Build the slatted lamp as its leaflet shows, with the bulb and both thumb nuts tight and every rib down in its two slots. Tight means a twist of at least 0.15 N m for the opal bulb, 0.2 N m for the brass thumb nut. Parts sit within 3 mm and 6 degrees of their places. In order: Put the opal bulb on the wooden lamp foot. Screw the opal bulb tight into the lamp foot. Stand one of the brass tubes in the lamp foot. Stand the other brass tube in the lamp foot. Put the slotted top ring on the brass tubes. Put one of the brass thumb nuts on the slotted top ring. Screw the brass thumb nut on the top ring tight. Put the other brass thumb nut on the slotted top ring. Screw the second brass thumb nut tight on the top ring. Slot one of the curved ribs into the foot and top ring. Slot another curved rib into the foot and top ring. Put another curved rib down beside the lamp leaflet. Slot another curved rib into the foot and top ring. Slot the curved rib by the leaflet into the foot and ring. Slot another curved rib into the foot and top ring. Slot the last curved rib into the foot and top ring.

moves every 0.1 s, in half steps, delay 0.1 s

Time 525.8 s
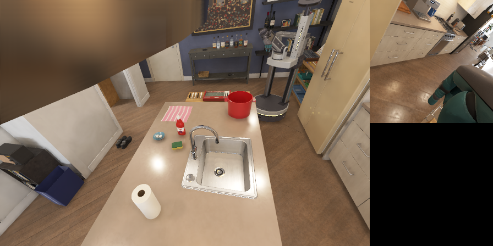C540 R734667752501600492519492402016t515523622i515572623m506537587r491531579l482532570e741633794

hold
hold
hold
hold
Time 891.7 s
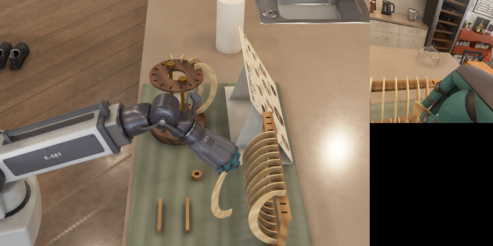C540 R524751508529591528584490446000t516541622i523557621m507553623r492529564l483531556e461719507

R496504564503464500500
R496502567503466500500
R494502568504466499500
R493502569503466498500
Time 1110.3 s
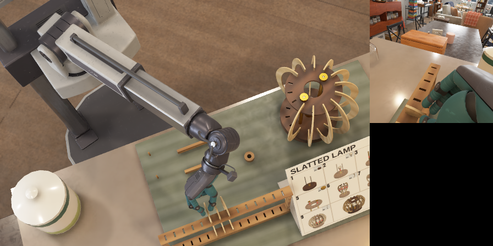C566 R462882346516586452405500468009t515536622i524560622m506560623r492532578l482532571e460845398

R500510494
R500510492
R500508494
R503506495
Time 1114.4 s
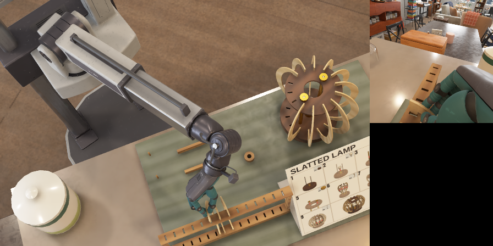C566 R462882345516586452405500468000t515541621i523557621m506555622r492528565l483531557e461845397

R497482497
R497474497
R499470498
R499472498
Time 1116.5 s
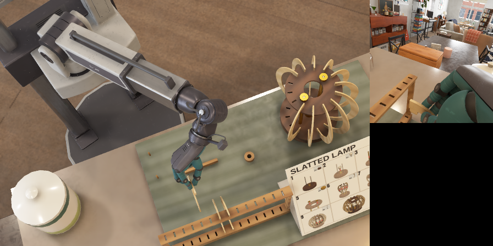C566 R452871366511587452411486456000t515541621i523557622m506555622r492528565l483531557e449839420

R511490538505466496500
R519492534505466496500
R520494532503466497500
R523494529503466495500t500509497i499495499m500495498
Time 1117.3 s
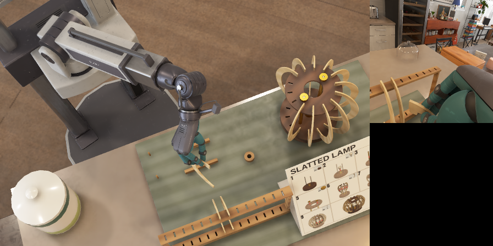C566 R463868382536588468446492416000t515541621i523556621m507555623r492528565l483531557e438836435

R536494529501464498500
R538496528501466498500
R540498528502466499500
R542498529502464499500
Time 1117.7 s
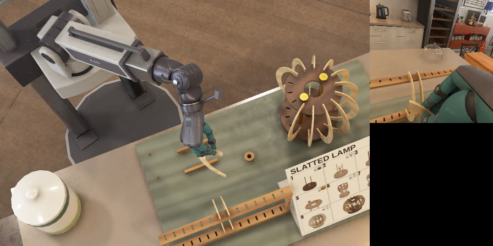C566 R471867388542588478465493407000t515541621i523556621m507555623r492528565l483531557e436835439

R545500531501464498500
R548500534501466498500
R548500536500466500500
R550500535500464500500
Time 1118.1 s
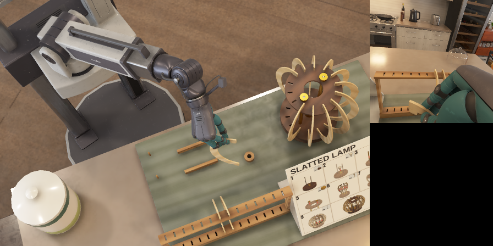C566 R481867396547588489490493401000t515541621i523556621m507555623r492528565l483531557e437835441

R552500535499464498500
R556502533501466498500
R558504535501466498500
R558508535501466498500
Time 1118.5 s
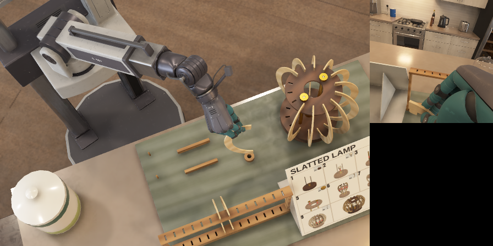C566 R493867404548588501515493401000t515540621i523556621m507555623r492528565l483531557e441836442

R558510533501466498500
R558512535501468498500
R556512533499470498500
R558514535499472498500
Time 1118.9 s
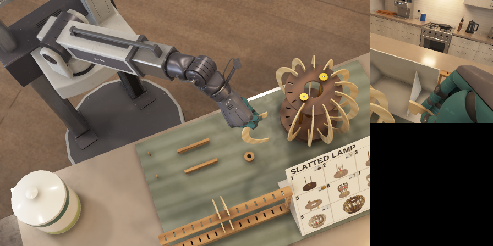C566 R507870413547587513540492409000t515540621i523556621m507555623r492528565l483531557e448837442

R556518533501474498500t501510496i500497499m499494497
R555524531502478499500
R555530531500482500500
R547534526500486500500
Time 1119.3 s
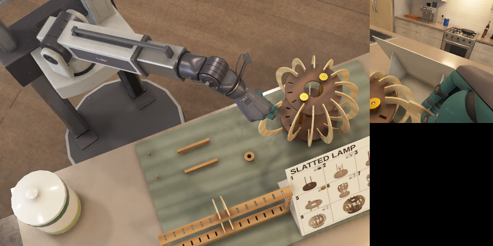C566 R517874420545587520553492416000t515540621i524556621m507555622r492528565l483531557e457841442

R537532520501490502500
R530526516
R522518510
R514512506
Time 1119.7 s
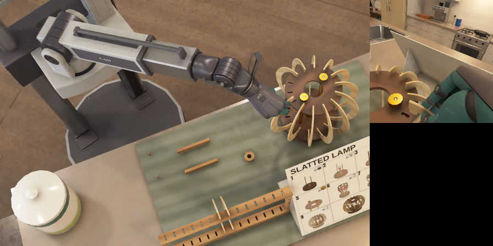C566 R525880425543588522558493419000t515540621i524556621m507555622r492528565l483531557e463845444

R509506503
R504502501
hold
hold
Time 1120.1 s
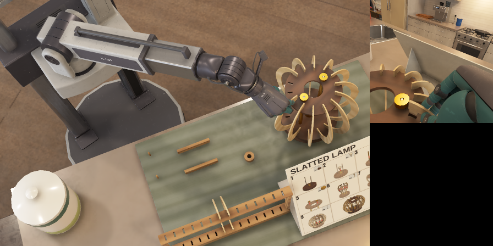C566 R527881426543588523558493419000t515540621i524556621m507555622r492528565l483531557e464846445

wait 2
R498500501502502499500
R498502501502504501500
R498504501505506503500
R498504499
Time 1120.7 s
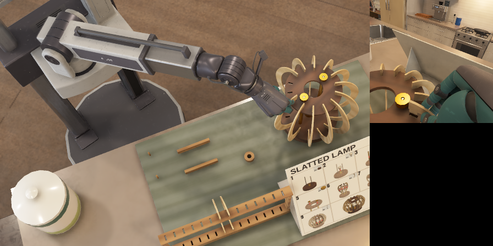C566 R527882426543587523556494418000t515540621i524556621m507555622r492528565l483531557e465846445

R498502499502502501500
hold
hold
hold
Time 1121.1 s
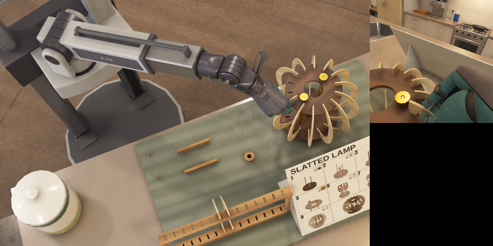C566 R527882427542587524555496417000t515540621i524556621m507555622r492528565l483531557e465846445

hold
R499500496
R498502494
hold
R499504496
R499504498
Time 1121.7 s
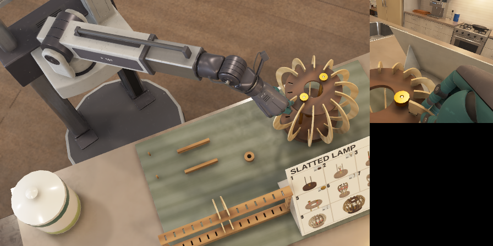C566 R526882426542587524555496417000t515540621i524556621m507555622r492528565l483531557e465847445

R499504498
R499504496
R499504496
R499504496
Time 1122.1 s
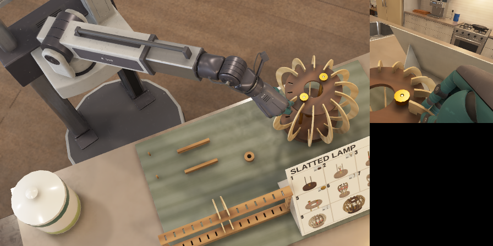C566 R527884426542587524555496417000t515540621i524556621m507555622r492528565l483531557e465848445

R499504496
R499504496
R499506498
hold
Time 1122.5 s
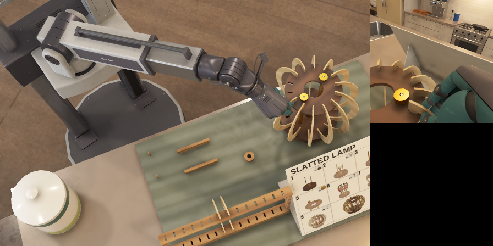C566 R527885426542587524555496417000t515540621i524556621m507555622r492528565l483531557e465849445

hold
R497500497
hold
hold
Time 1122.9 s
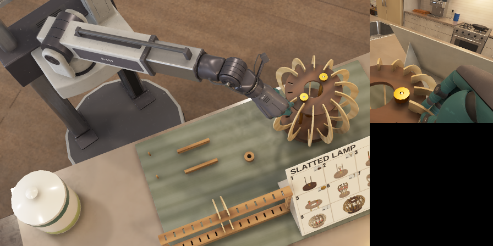C566 R526885426542587524555496417001t516539622i523556622m507556623r492528565l483531557e464849445

hold
Rt501505498i499498500m500497499r500500499
Rt499500500i499500500m500499500r500500501
Rt500499500i500501500m500501500r499500500
Rr500500499
R499500498t500499499i501501500m500501499r500500499
Rt500499500i500501501m500501500
Rt500495500i500505501m500505500r500500501
Rr500500503l500500502
Rr499502506l499500508
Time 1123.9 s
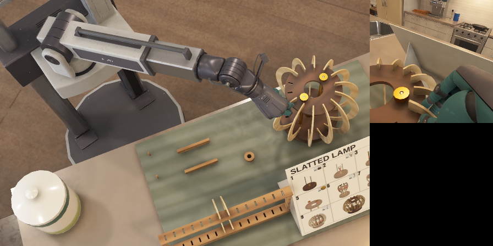C566 R526885426542587524555496417010t515535622i524561623m507560623r492528567l483531557e464849445

Rm500502500r499502507l499500506
Rr499501505l499501509
Rr500500505
Rr500501503l500501506
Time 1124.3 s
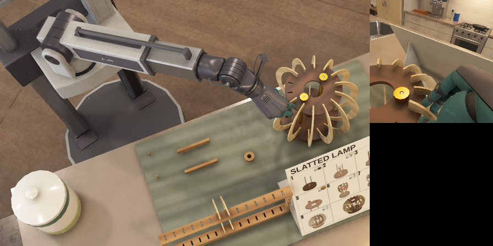C566 R526885426542587524555496417013t515534622i524562623m507562623r491530574l482531565e464849445

Rr500501503
hold
R499494496r500501501l500501502
R497488497
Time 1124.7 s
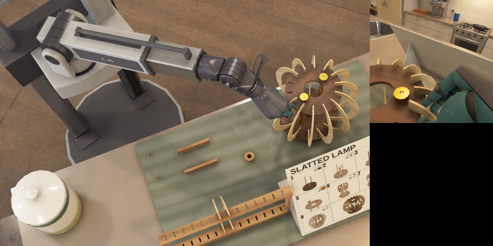C566 R526884426542587524555496417013t515534622i524562623m507562623r491531578l482532570e464849445

R491474492500502500500
R485456486502506501500
R473450473505514503500
R459458454506524507500
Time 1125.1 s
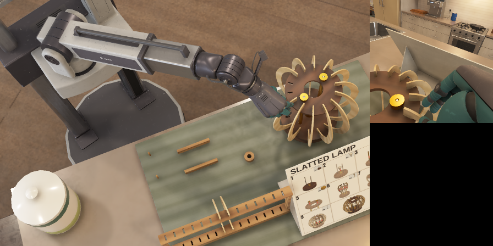C566 R522876422543588522549498413013t515534622i524562623m507562623r491532578l482532570e463842444

R451470442509532508500
R451480442509536508500
R452486443508538506500
R452490443508538506500
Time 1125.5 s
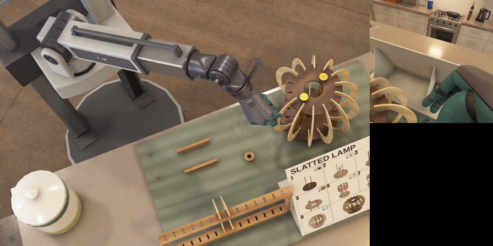C566 R513872412544588518528505404013t515534622i524562623m507562623r491532578l482532570e459835440

R454492443506538507500i500499500
R456492444506538507500t500504499i500497499m499498499r500499499l501500500
R457492446506538505500t499500500i500498499m500499500
R455494447504538505500t500501500i500499500
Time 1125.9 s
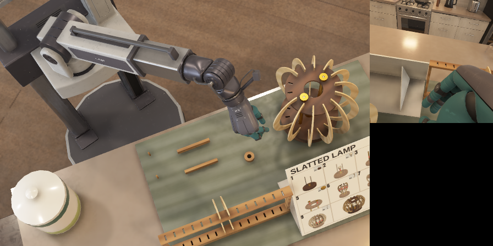C566 R503870400545589509498511401010t515535621i524559622m506561622r492531578l482532570e457832435

R455496449501538504500t500504499i500498500m500498500r500500498l500500499
R457498448501540504500t501509497i499496499m499496498r500499496l501499496
R458500450501540504500t501510496i499495499m499495498r500499496
R457500448501540504500t500497501i500501500m500501501r500500501l500501502
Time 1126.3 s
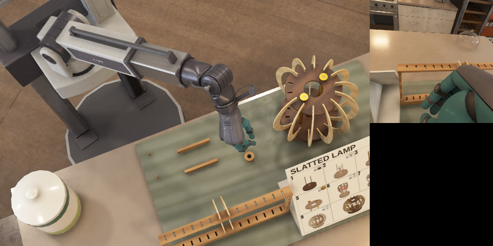C566 R494870390543590498470512405000t516543618i523556621m506557621r492530575l483531566e456831431

R458502450501538502500t500497501i500501500m500501501r500501501l500501503
R460502451499538502500t499492503i501504501m501503502r500501503
R462502451497540503500t499496502l500500502
R464500450497538503500
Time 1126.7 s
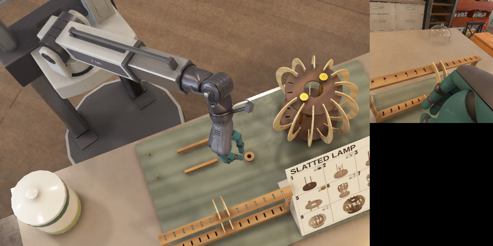C566 R486870381541590487448511415008t515536621i524559622m506560623r492531578l482532569e457831425

R464500450496538501500
R464500450494538502500
R464502448492540502500
R464504450492538502500
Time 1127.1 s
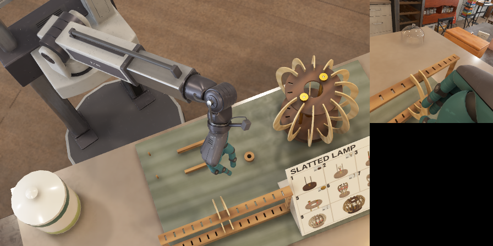C566 R478870369533590471424507435010t515535622i524560622m507560623r492531578l482532570e460832418

R465506452492538502500
R466508450492538502500
R466516443490536503500
R470524440489536503500
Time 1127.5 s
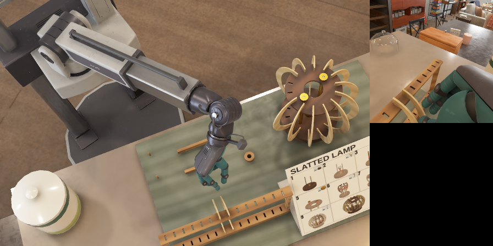C566 R470872358522588458410502457010t515535622i524560622m507560623r492531578l482532570e463835409

R477532442490530503500
R490540453494518502500
R499538469496508501500
R503528482
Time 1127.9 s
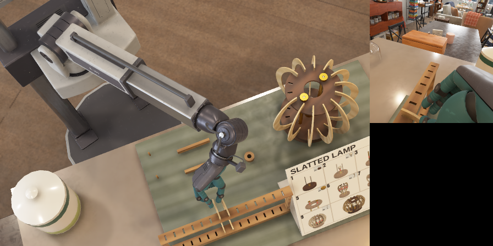C566 R468879350516586452405500468010t515535622i524560622m507560623r492531578l482532570e466843401

R502514491500502500500
R499506496
hold
hold
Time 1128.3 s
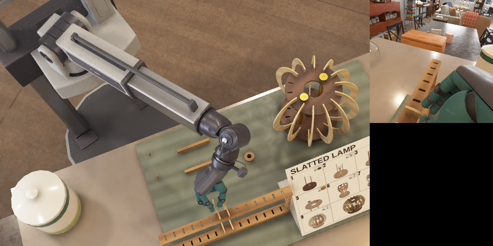C566 R468881349515586452405500469010t515535622i524560622m507560623r492531578l482532570e467845400

hold
R499502498500498500500
R499508496
R498512494502498499500
R498512494
R498510494
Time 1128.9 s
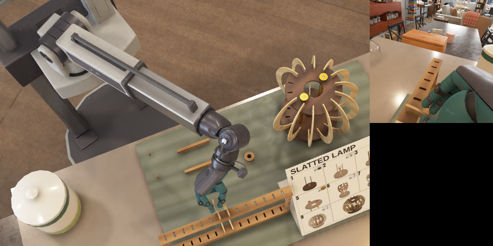C566 R469883348516587453405500468010t515535622i524560622m507560623r492531578l482532570e466846399

R500510494
R502510491
R502506493
hold
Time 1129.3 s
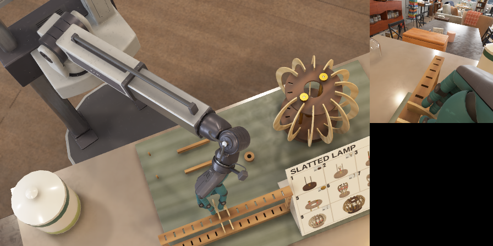C566 R469885347516587453405500468010t515535622i524560622m507560623r492531578l482532570e467848398

R499500498
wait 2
Rt500501500m500499500
Rt501506498i499497499m499497499r500500498l501500500
Rt501510497i499495499m499495498r500499496l501500497
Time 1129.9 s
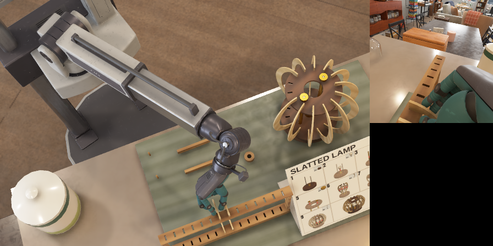C566 R469885347516587453405500467005t515538621i523558622m506558623r492531578l482532570e467848398

Rt501512496i499494499m499494498l502499496
Rt499496502i501502501m500501501r500500501l500501501
Rt500499500i500504501m501500500r500500502
Rt501504498i500502500m500498498r500500499l500500501
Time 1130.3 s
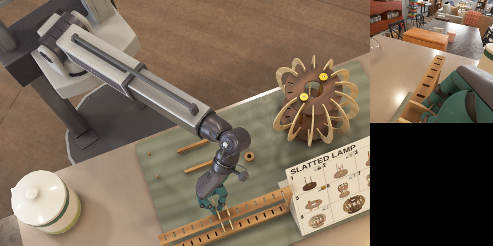C566 R469885347516587453405500467004t515539622i524559622m506558623r492531578l482532569e467848398

Rt501508497i499497499m500495498r500499496l501499496
Rt501509497m499494498l502499496
Rt501509497i500496499m500494498r500499496l502499496
Rt501509497m500494498r500499496l501500496
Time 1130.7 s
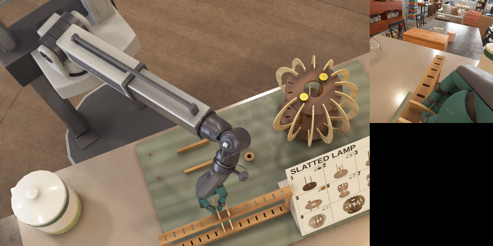C566 R469885347516587453405500467000t516541621i523557622m506556622r492530574l483531565e467848398

Rm500494498r500499496l501499496
Rr500499496l501499496
Rr500499496l500500497
hold
Rr500499496l500501498
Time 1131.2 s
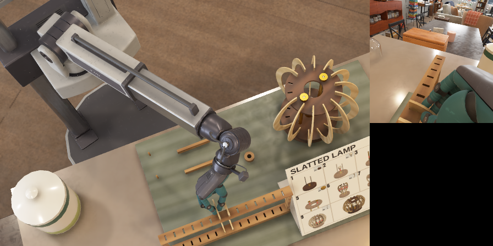C566 R469885347516587453405500467000t516541621i524557622m507556623r492528568l483531559e467848398

hold
Rr500500496l500500498
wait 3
Rr500501498
R499496498
R499494498
R498490499
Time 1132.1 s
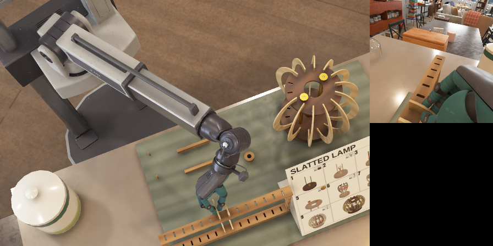C566 R469885347516587453405500467000t516541621i524557622m507556623r492529564l483531556e467847398

R497488497
R497486497
R497490497
hold
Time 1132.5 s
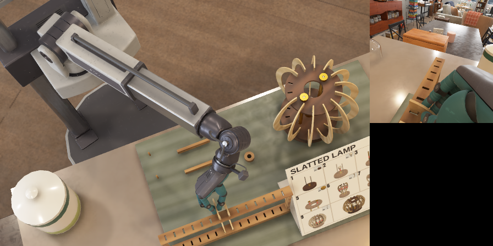C566 R469882347516587453405500467000t516542621i524557622m507556623r492529564l483531556e467845398

R499498498
hold
hold
R498492499
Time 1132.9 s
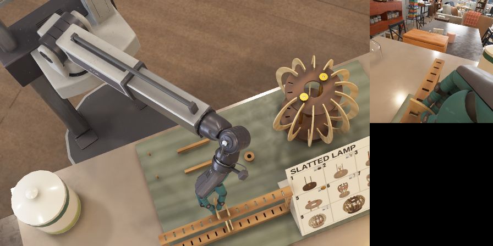C566 R469882347516587453405500467000t516542621i524558622m507556623r492529564l483531556e467845398

R497484497
R499474496
R499470498
R500472500
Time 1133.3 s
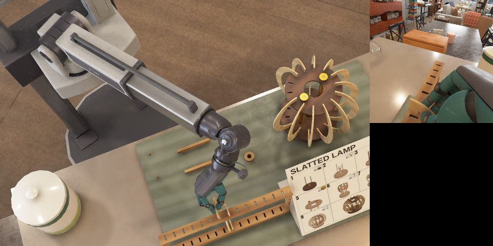C566 R469878347516587453405500468000t516542621i524558622m507556623r492529564l483531556e467841398

R500478500
hold
hold
R497500497
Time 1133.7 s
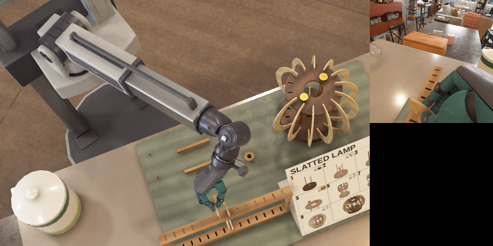C566 R469875347516587453405500467000t516542621i524558622m507556623r492529564l483531556e467838398

hold
hold
hold
R497498503
